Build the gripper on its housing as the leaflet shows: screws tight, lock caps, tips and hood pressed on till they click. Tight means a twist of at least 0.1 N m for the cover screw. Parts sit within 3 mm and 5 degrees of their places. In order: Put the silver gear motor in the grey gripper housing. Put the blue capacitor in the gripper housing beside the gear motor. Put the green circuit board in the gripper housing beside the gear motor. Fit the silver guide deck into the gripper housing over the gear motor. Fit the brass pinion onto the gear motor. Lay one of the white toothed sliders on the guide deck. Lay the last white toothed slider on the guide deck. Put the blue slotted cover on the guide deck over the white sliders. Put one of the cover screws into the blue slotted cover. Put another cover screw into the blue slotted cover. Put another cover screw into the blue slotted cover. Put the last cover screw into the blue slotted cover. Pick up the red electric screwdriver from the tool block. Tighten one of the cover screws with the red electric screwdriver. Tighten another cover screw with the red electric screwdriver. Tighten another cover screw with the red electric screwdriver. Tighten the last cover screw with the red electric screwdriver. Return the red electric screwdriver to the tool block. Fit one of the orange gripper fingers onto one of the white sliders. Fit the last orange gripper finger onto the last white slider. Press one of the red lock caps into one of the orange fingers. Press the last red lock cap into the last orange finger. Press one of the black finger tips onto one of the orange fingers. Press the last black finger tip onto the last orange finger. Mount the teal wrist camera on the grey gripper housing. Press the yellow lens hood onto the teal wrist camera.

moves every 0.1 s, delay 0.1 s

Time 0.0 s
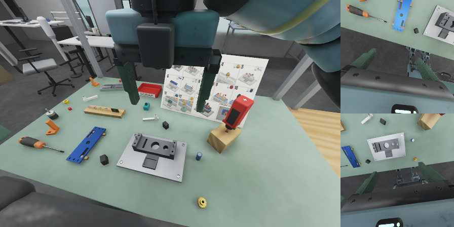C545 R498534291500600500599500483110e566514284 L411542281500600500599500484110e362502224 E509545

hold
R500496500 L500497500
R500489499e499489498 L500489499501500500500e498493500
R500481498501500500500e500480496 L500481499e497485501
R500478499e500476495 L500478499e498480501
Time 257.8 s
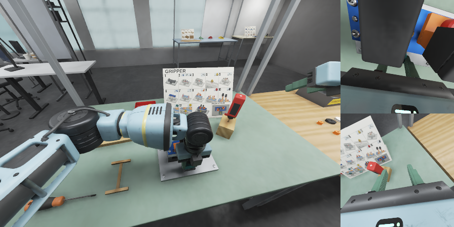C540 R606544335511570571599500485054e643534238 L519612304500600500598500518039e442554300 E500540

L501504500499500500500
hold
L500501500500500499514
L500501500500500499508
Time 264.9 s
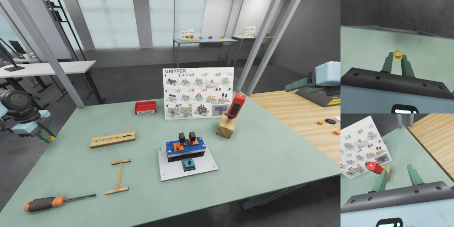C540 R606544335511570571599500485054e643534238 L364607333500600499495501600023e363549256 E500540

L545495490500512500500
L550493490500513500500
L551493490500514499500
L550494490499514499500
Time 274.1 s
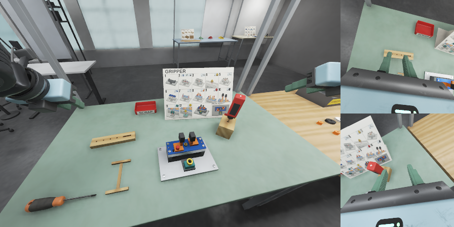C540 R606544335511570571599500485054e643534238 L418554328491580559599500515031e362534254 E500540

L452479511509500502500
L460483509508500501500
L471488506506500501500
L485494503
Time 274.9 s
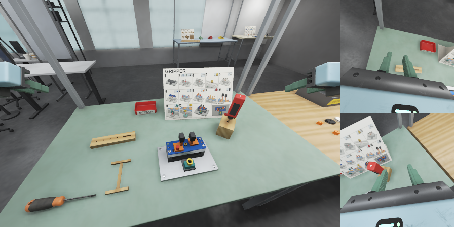C540 R606544335511570571599500485054e643534238 L394544333489570571599500515031e356537240 E500540

hold
hold
hold
hold
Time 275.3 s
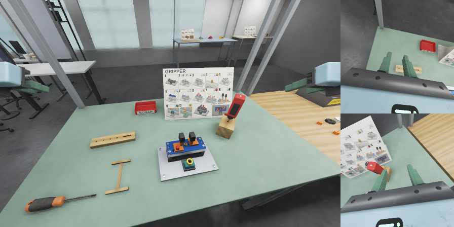C540 R606544335511570571599500485054e643534238 L394544333489570571599501515031e356537240 E500540

hold
hold
hold
hold
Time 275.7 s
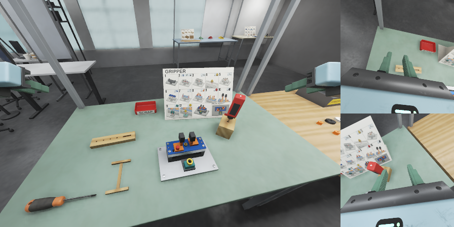C540 R606544335511570571599500485054e643534238 L394544333489570571599501515031e356537240 E500540

done
